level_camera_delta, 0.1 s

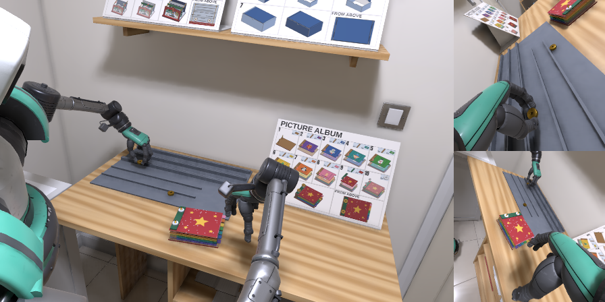R 70 512 614, 0 100 -2, -39 2 92, 86, tips 15 -4 124, 24 97 126, 6 97 125, -10 41 66, -21 39 60. L -300 633 1107, 2 100 1, -99 2 15, 15, tips 15 -32 124, 24 -63 125, 7 -62 124, -10 -42 56, -22 -42 51. Base. Camera 679, 3 45 89, 100 -8 0

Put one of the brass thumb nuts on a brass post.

R500500500500500500499t500500500i500500500m500500500r500500500l501500500 L503499496500500500485t502485495i499508498m500506498r500500499l500500500 B500500500
